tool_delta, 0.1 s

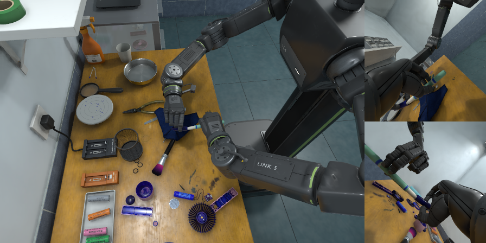R -6 598 344, 1 71 -71, 13 -70 -70, 5, tips 15 26 91, 15 49 92, 5 37 53, -9 36 47, -18 35 43. L 97 589 367, -10 86 49, 17 50 -85, 7, tips 13 -28 104, 20 -47 105, 5 -47 105, -9 -36 47, -18 -35 43. Camera 721, 1 84 54, 100 -1 0

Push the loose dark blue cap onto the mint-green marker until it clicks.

R502499498500499502495t501509495i501493497m500500500r500500500l500500500 L500500500500500500493t501485495i498508497m499508496r500500500l500500500
